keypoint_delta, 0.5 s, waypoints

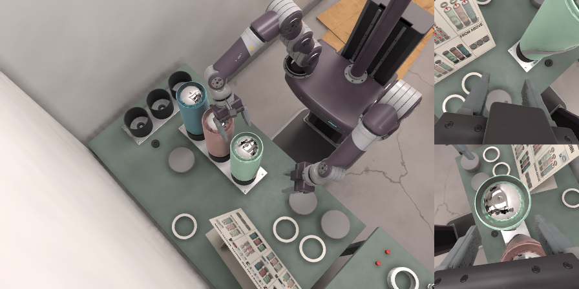R 21 1172 491, 29 85 -44, -84 1 -54, 88. L 202 1254 316, -47 88 6, 12 0 99, 55. Base. Camera 1574, -4 94 35, 100 4 0

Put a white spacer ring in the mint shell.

R496497505506498499499496493 L518616480484504452532504471 B500500500
